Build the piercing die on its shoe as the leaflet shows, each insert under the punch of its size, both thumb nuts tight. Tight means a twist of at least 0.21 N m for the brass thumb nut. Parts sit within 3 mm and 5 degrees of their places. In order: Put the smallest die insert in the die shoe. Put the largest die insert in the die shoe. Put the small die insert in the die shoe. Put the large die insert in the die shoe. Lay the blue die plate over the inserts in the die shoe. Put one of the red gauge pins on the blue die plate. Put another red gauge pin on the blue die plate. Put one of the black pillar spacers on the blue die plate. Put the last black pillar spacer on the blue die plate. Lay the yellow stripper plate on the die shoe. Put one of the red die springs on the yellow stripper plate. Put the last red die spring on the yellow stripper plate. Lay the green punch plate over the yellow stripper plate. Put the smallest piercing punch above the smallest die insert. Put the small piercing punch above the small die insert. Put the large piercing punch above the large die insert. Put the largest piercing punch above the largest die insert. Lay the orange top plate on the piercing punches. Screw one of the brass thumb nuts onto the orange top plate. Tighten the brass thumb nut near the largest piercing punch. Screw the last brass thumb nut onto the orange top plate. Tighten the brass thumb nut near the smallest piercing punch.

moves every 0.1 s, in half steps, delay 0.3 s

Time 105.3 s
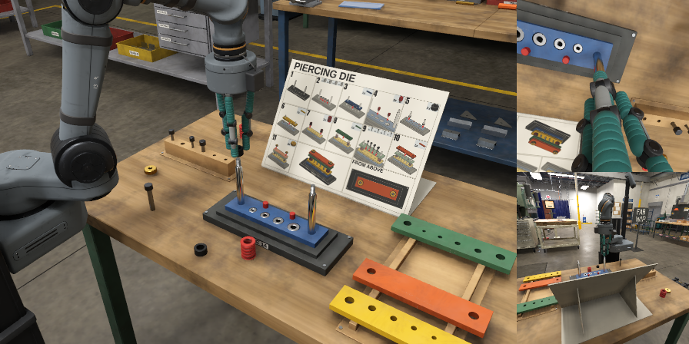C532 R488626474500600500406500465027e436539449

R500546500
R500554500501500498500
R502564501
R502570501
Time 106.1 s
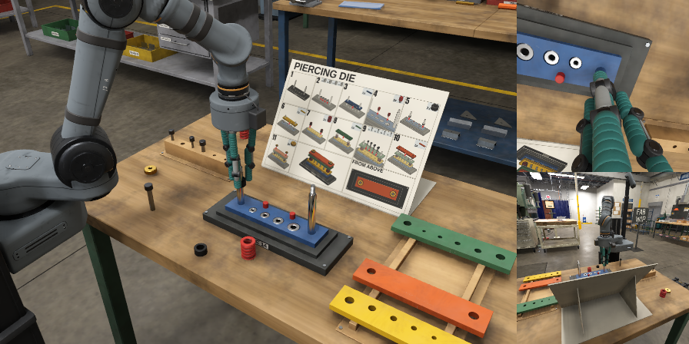C532 R488648474499600500406499465027e444542453

R502518501
R500510500
hold
hold
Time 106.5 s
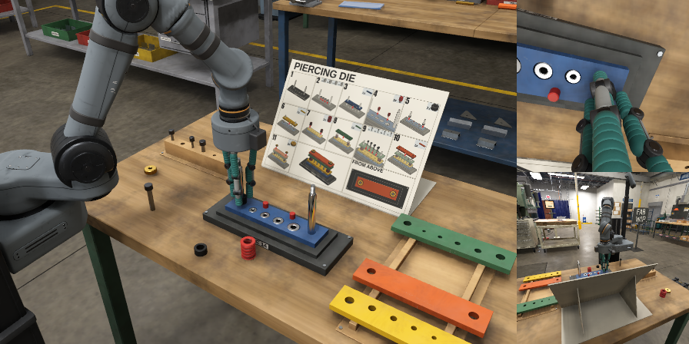C532 R488658474500600500406500465027e449544455

R502502501500500500500
hold
hold
hold
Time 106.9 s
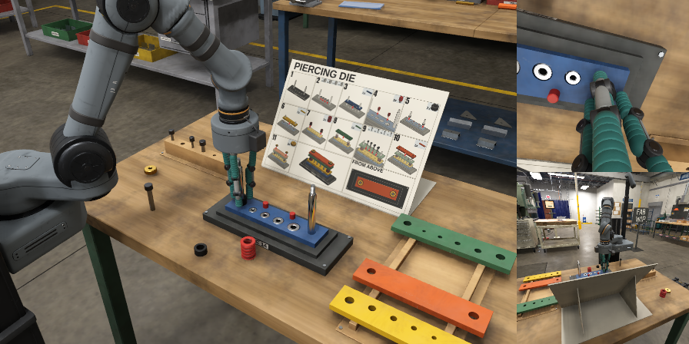C532 R488658474500600500406500465027e449544455

R502500501
hold
hold
hold
R500500500
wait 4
R500500500500500500515
R500500500500500500508
hold
hold
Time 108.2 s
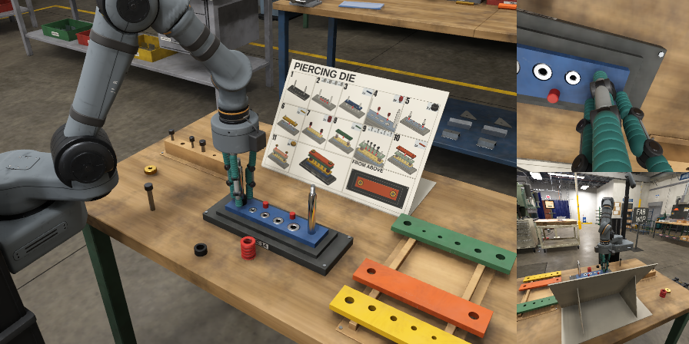C532 R488658474500600500406500465027e448544455

hold
hold
R500492500
R500478500499500502500
R500450500
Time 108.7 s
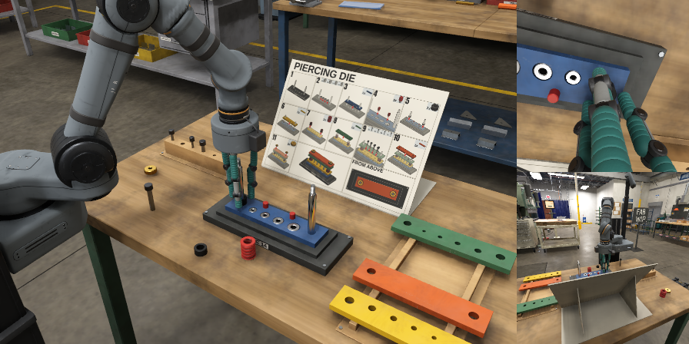C532 R488658474500600500406501465035e448544455

R500424500
R499404497
R500398496500502500500
R497412486500506500500
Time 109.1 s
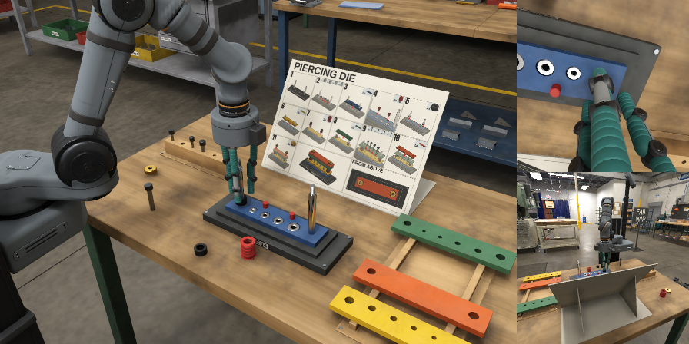C532 R488653474500600500406500465035e446543454

R497434471499510502503
R495470455499516502500
R495502448499518502500
R495520455499516502500
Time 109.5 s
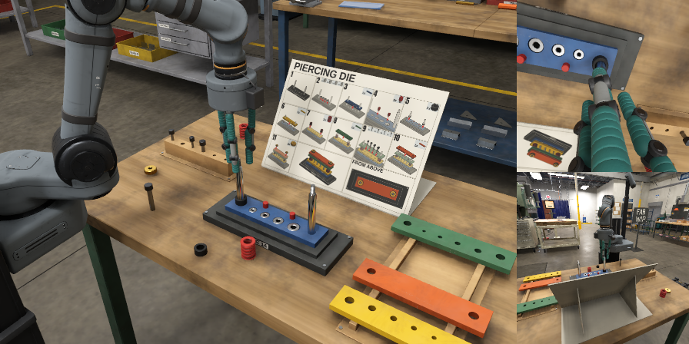C532 R488632472501600501406501467035e436539450

R493528460499516502500
R480542453500520500500
R467556443500526500500
R453564442498530499500e479498472
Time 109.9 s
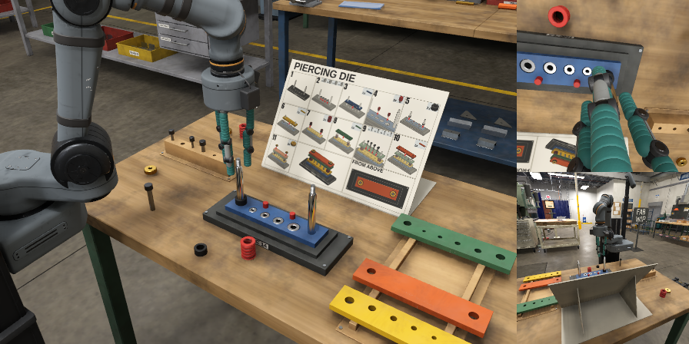C532 R487630463500600501402500478038e433538445

R444568447498532499500
R440566458500528500500
R445558466500524500500
R460540477500518500500
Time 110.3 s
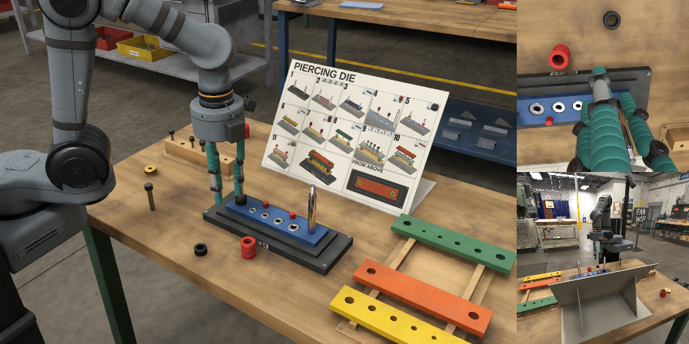C532 R480642452500600500400500497038e431538440

R475524487500510500500
R487512495
hold
hold
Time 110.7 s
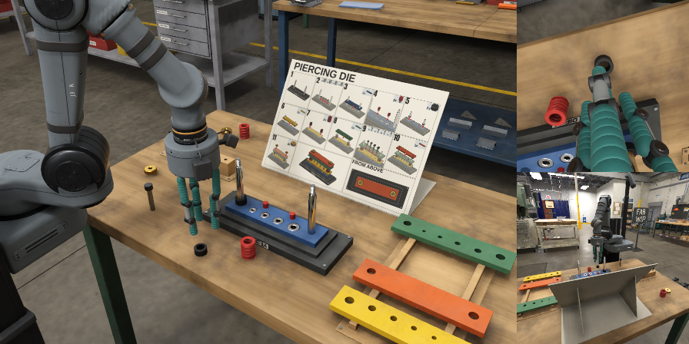C532 R469654444500600500401500515038e428538437

R500508500
R500520500e521502496
R499534502e536508487
R497544501500502500500e544514488
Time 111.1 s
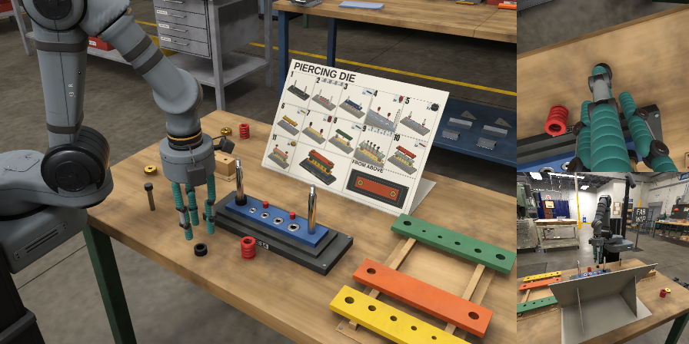C532 R467655443500600500401500517038e428538437

R497544501e542516493
R497538501e536516497
R499530502e526514500
R500522500
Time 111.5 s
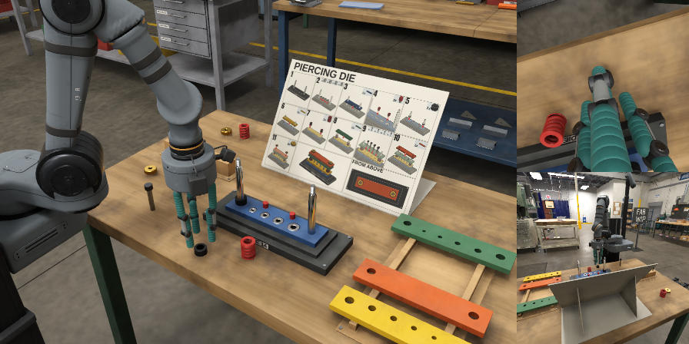C532 R467662444500600500401500517038e435539436

R500512500
hold
hold
R500498500500500500482
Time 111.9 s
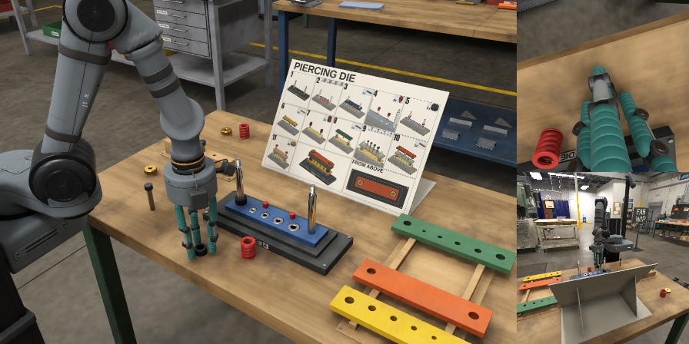C532 R467669444500600500402500517038e441542436

hold
hold
hold
hold
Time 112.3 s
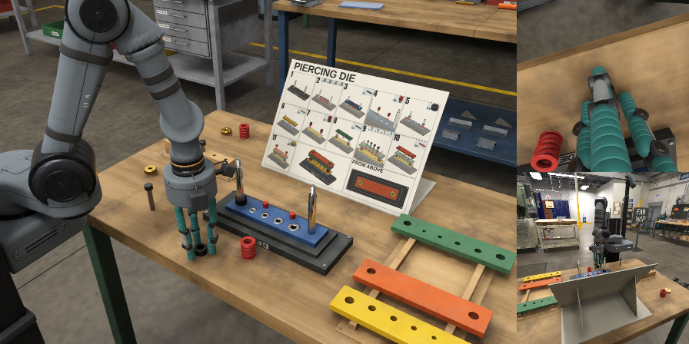C532 R466670444500600500402500517038e442542436

hold
R500500500500500500492
hold
hold
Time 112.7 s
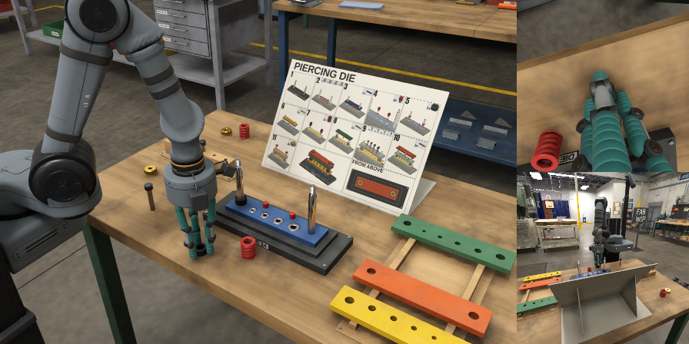C532 R466670444500600500402500517027e442542436

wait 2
R500490500
R504476500
R519458501e469490481
R536444502500502500500
R554434501502506501500
R569432500502506501500
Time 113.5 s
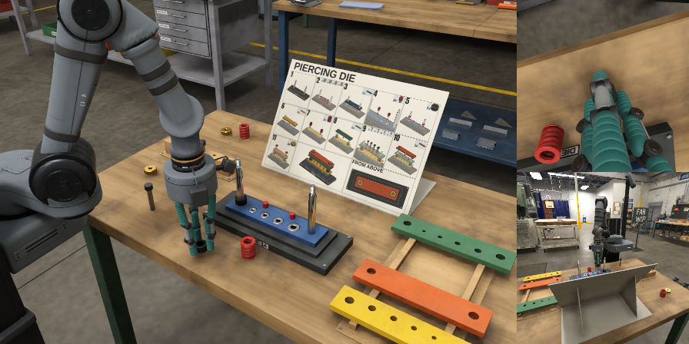C532 R467666444500600500402500517027e439541435

R577432502499506502500
R577432502498508499500
R576432503498508499500
R576434503498506499500
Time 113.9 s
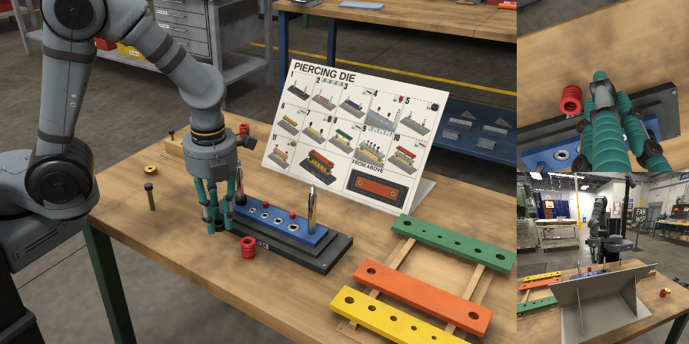C532 R480652444500600501402500521027e435540432

R581440503500506500500
R585446503501508498500
R591452501499508497500
R592460501498508499500
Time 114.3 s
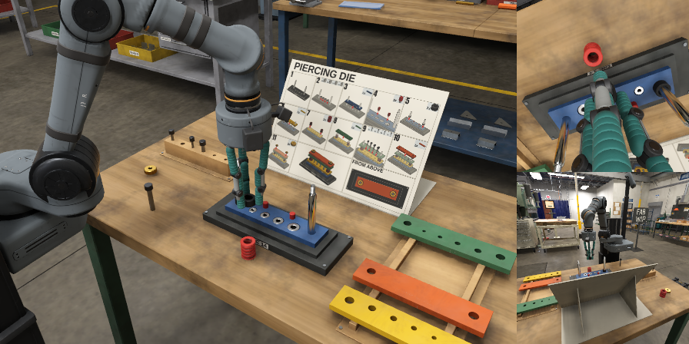C532 R496637445499600500403499526027e441542434

R587472504500508500500
R579484502499506497500
R558492500499504497500
R535496499
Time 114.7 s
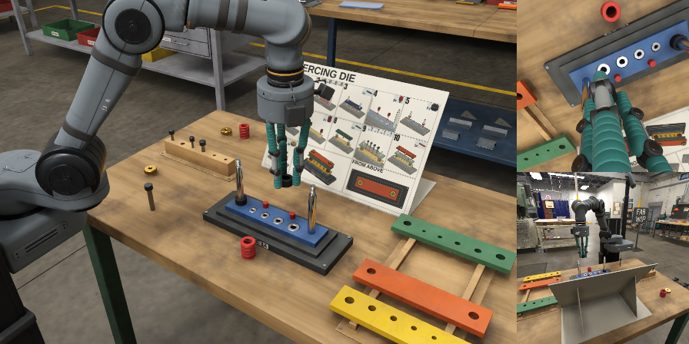C532 R515627445499600500405499532027e455548437

R517498501499502497500
hold
hold
hold
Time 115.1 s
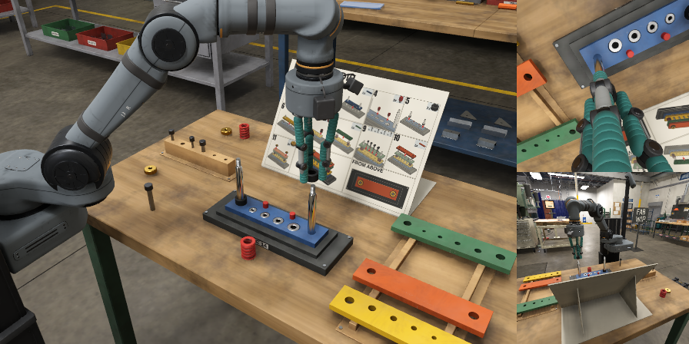C532 R526626445500600500406500534027e467556440

R500510500
R501520503
R501530503
R500536500
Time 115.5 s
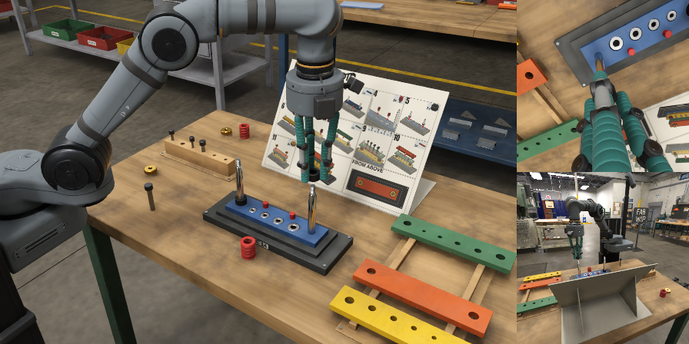C532 R526626445500600500406501535027e467556441

R500540500
R500544500
R502556501e506512490
R502566501
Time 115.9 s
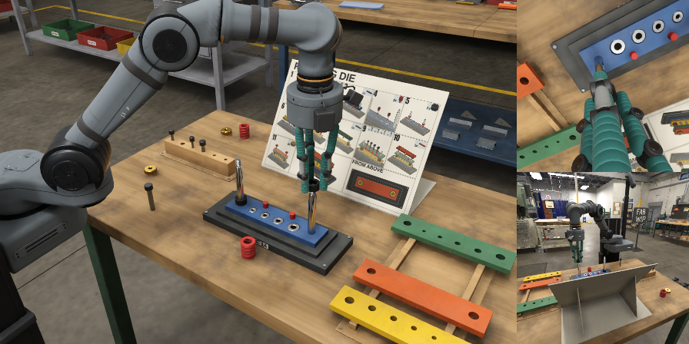C532 R526633446500600499406500535027e467556440

R501570498
R503570499
R502556501
R502542501
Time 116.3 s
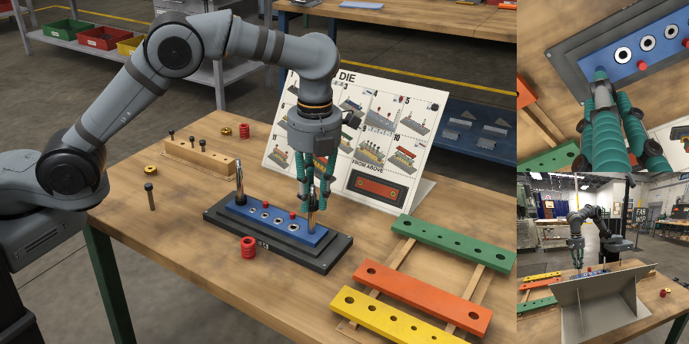C532 R526646446500600499406500535027e469559439

R501528498
R500520500
R502510501
hold
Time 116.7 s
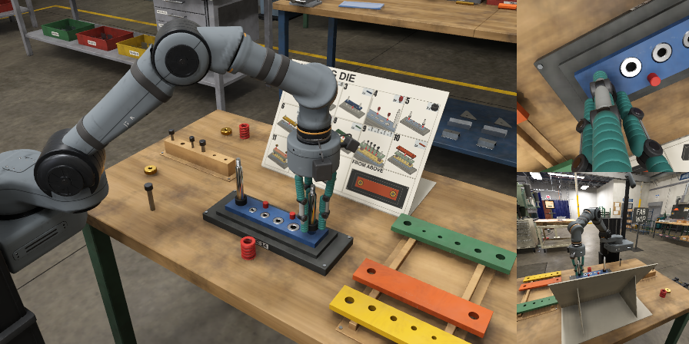C532 R526657446500600500406500535027e471562439

hold
R501500498500500500514
R501500498500500500508
R500500500
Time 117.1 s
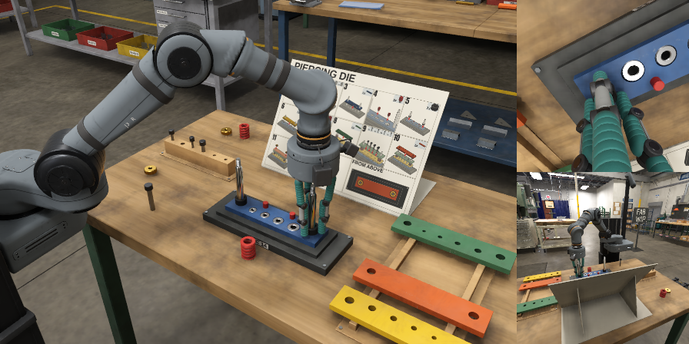C532 R526659446500600500406500535027e472563439

hold
hold
hold
hold
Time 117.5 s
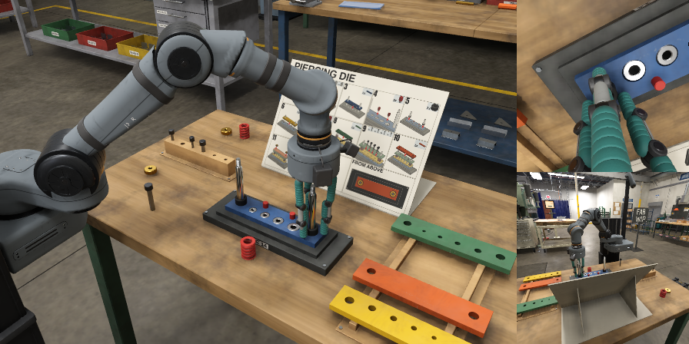C532 R526659446500600500406500535035e472563439

R500490500
R500474500
R500450500
R500430500
R498412499
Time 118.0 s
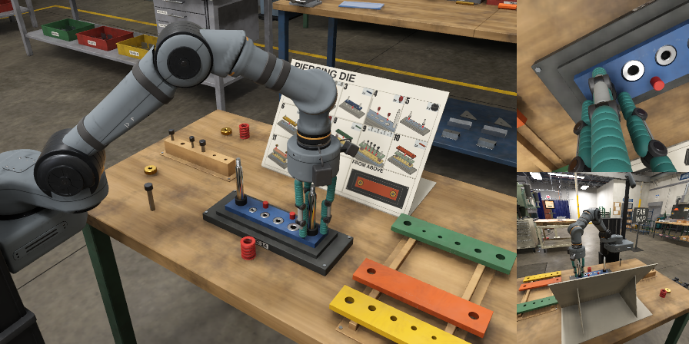C532 R526658446500600500406500535035e472562439

R498404499
R497410501
R499422502
R499444502
